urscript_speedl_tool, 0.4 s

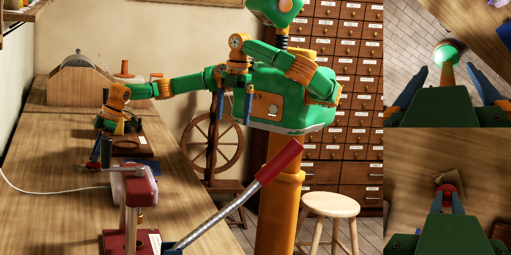R -271 570 1743, -31 94 -14, -35 2 94, 17. L 153 381 1644, 0 100 0, -83 0 55, 80. Camera 607, 2 25 97, 100 -8 0

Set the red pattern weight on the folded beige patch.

speedl(in_tool([-0.004, -0.001, 0.010, 0.00, 0.00, 0.00]), a=5) # right
rq_move(255) # right
speedl(in_tool([0.000, 0.000, 0.000, 0.00, 0.00, 0.00]), a=5) # left
rq_move(0) # left
